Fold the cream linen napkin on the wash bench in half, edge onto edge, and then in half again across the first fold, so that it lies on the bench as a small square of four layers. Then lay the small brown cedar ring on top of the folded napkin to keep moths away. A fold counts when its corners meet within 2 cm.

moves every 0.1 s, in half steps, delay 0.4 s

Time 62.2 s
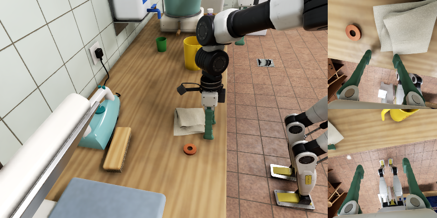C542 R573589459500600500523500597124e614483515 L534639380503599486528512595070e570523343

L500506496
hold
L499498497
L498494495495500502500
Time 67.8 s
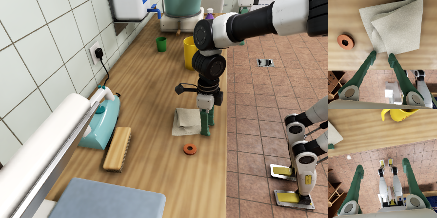C542 R573589459500600500523500597124e614483515 L533640383505600496542501591032e571525340

L499506493498500499490
L500506496498500499490
hold
hold
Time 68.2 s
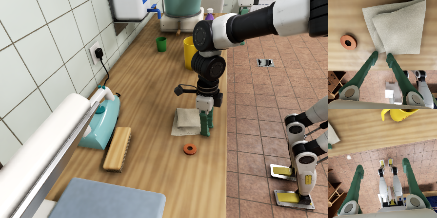C542 R573589459500600500523500597124e614483515 L532640381505600495542503591022e571525339

hold
hold
hold
L497506497497500501494
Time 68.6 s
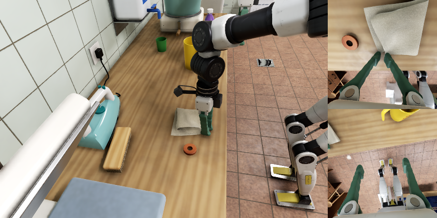C542 R573589459500600500523500597124e614483515 L532640380505600494542503591012e571525339

L495506491495500502494
L496508489495500502494
hold
L500506496500500500495
hold
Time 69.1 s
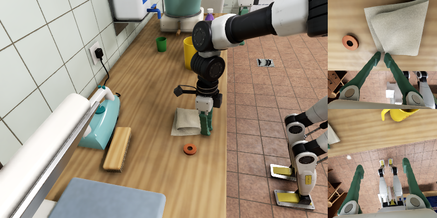C542 R573589459500600500523500597124e614483515 L532641380504600493542505590003e571525340

hold
L501504498498500499500
hold
hold
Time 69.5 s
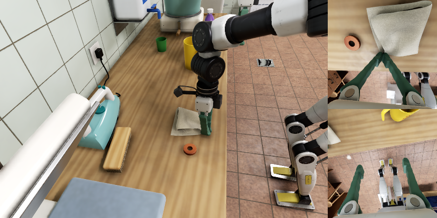C542 R573589459500600500523500597124e614483515 L531641379504600492542505590000e571525340

L499498497
L497494497497500501510
L497488497500498500508
L499484497503496499512
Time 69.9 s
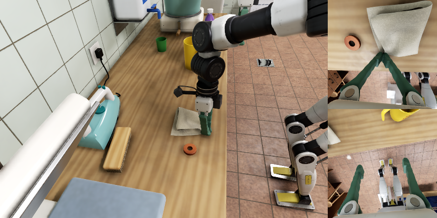C542 R573589459500600500523500597124e614483515 L531641379504600492542506590000e571525340

L499482497503492499500
L499482497503490499511
L497478497504486500500
L496476494506480501503
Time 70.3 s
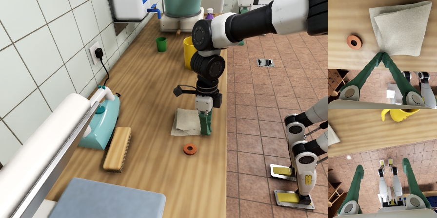C542 R573589459500600500523500597124e614483515 L531639378504600492541506591006e571524339

L494476495507474503500
L493480497506474507500
L494488499504478506500
L493496501502486505500
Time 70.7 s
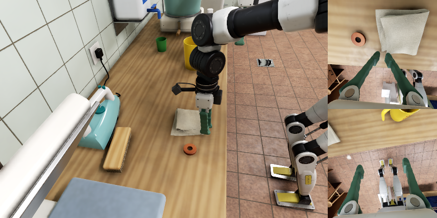C542 R573589459500600500523500597124e614483515 L531634377505600496531503595020e573522335

L496500500501494503500
L500500500
hold
hold
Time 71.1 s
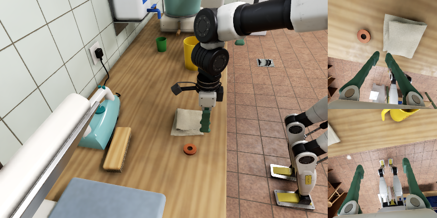C542 R573589459500600500523500597124e614483515 L529631377500600499515501599020e575522331

L497498501500492500500
L497496501500482500505
L495494502500476500500
L493492501500470500509
L492492503500466500500
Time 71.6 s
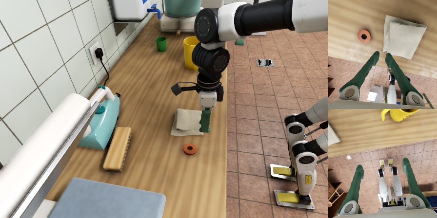C542 R573589459500600500523500597124e614483515 L529631377500600500513500599020e575522330

L492494503500464500503
L492494503500464500500e497500505
L493494501500464500504
L491494500499464502500
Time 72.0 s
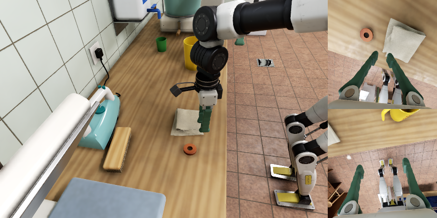C542 R573589459500600500523500597124e614483515 L528629377500600500493500600029e575523331

L490496502499462502503
L491498505500464500500
L490500502500464500504
L491500500500464500500e496494509
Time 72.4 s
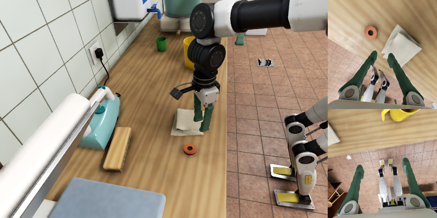C542 R573589459500600500523500597124e614483515 L526628378500600500466500594036e574523331

L490500502500464500503e499486513
L490498502500464500500e497490512
L490500502500464500504
L490502502499464502500
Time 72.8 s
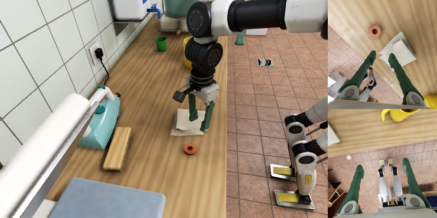C542 R573589459500600500523500597124e614483515 L524628378500600500441500581043e573524333

L490506502499464502503
L488502503502464501500
L490504502502464501503
L491504500500466500500
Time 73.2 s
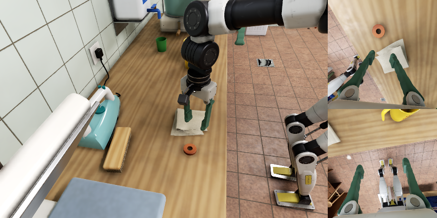C542 R573589459500600500523500597124e614483515 L522627379500600500421500561050e573523335

L491504500500470500500
L493504501500478500500e496498509
L495504502499486502500
L497500501499492502500
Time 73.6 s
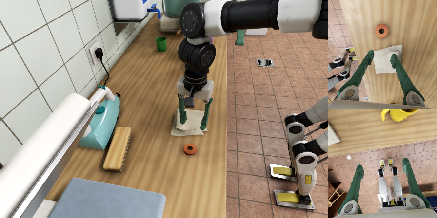C542 R573589459500600500523500597124e614483515 L519628379499600500407499537056e572526336

hold
L500500500
hold
L500504500
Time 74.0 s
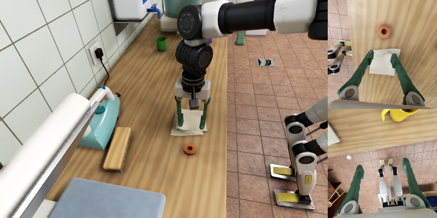C542 R573589459500600500523500597124e614483515 L518629379499600500403499523056e572526337

L500518500
L500532500
L499536502503502499500
L499532502
L500528500500500500500
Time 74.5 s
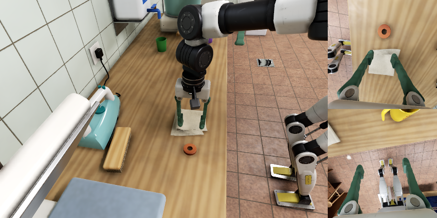C542 R573589459500600500523500597124e614483515 L518630379499600500402499522056e572527337

L500524500
L500514500
hold
hold
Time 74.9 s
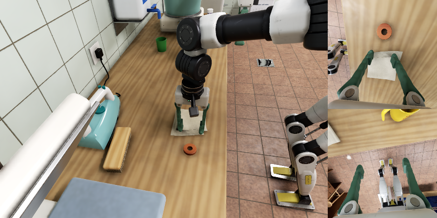C542 R573589459500600500523500597124e614483515 L518637379500600501403499523056e571531338

hold
L500502500
hold
L500504500
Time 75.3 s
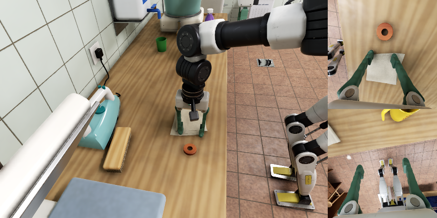C542 R573589459500600500523500597124e614483515 L518640379499600501403499523056e571532338

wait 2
L500504500500500500508
L498504499
L496504500500500500515
L493506501
L493504501
L493504501
hold
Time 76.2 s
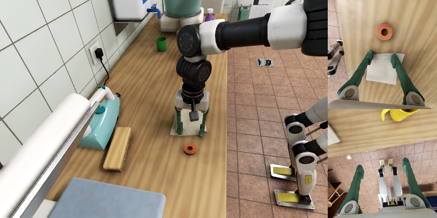C542 R573589459500600500523500597124e614483515 L517640379499600501403498523068e571532338

hold
L500506500
hold
hold
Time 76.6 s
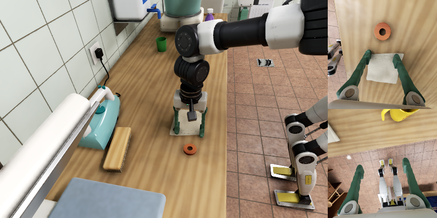C542 R573589459500600500523500597124e614483515 L516640380499600501403499523071e571533340

L497506501500500500506
L496506500
L495506502
L495506502
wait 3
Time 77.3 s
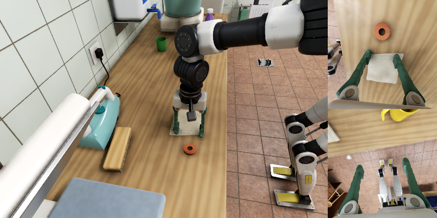C542 R573589459500600500523500597124e614483515 L516640380499600501403499523077e570533340

hold
L498496499
L498488499498500499500
L498482499
L500478500
L501466494
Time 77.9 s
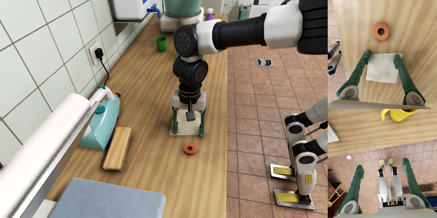C542 R573589459500600500523500597124e614483515 L516640380499600501403499523077e570533340

L499458488
L497462488
L499474488
L499486493
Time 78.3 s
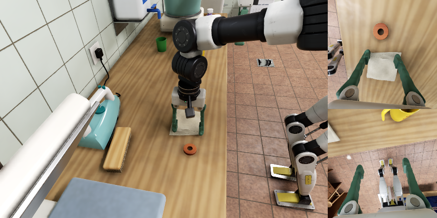C542 R573589459500600500523500597124e614483515 L515635380499600500403499523077e571530340

L499496497
hold
hold
L497498505500506500500
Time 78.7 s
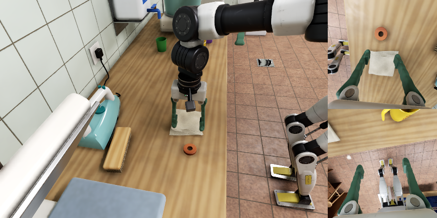C542 R573589459500600500523500597124e614483515 L515628377499600500403499523077e571526338

L497498512500516500497
L494496517498526499500
L493496521498532499496
L491496524500534500500
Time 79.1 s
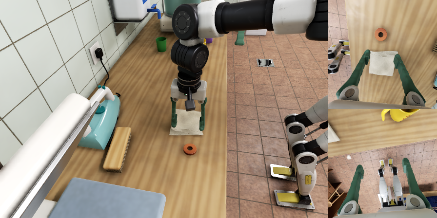C542 R573589459500600500523500597124e614483515 L515628377499600500403499524077e571526338

L490498522500536500500
L490498522500538500500
L490498522500536500496e495488529
L493498521500536500500
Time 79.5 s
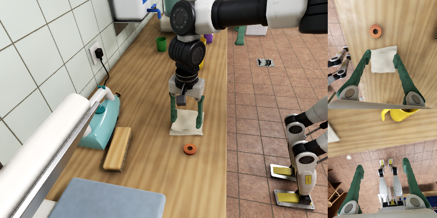C542 R573589459500600500523500597124e614483515 L513627382500600500411500546073e570525343

L493498521500538500500
L492500518500536500500
L490500517500536500497
L492500516500536500500
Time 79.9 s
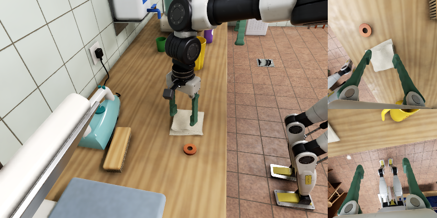C542 R573589459500600500523500597124e614483515 L511626386500600500427500569069e569523350

L492500516500536500500
L493500515500536500500
L493500515500538500497
L492500512500538500500
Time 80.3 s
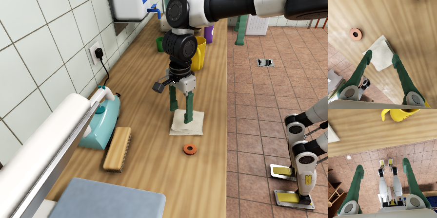C542 R573589459500600500523500597124e614483515 L509626390500600500449500586066e568522355

L494502513500536500500
L494504513500536500500
L492504512502536501500e497504512
L493506510500534500500e499508513
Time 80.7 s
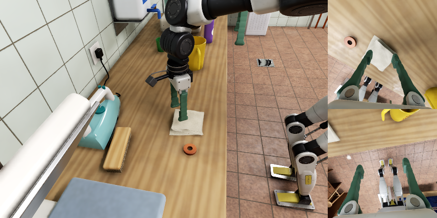C542 R573589459500600500523500597124e614483515 L508626393500600500476500597063e568522360

L496510509500530500497e497516512
L497518505500520500500e499522506
L495526502502510501500
L502536496500504500500
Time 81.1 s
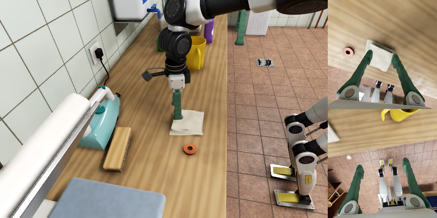C542 R573589459500600500523500597124e614484515 L506628396500600500503500600063e567522364

L496522494
L498520490
L496518489
L496516489
